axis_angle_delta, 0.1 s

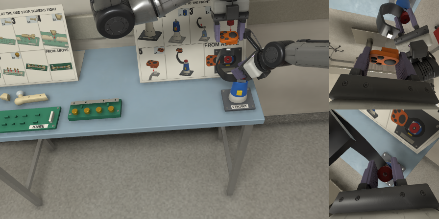R 140 -96 946, 43 48 -77, 75 -66 0, 30. L 134 -42 1099, -34 -1 -94, 3 -100 0, 55. Camera -539 96 1637, 61 7 -79, 1 -100 -8

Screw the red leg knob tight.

right position: 0.2 0.1 0.0; rotation: 0.05 0.05 -1.00 7.5; gripper: 0.0
left position: 0.1 0.0 0.0; rotation: -0.20 -0.98 -0.01 0.1; gripper: 4.5
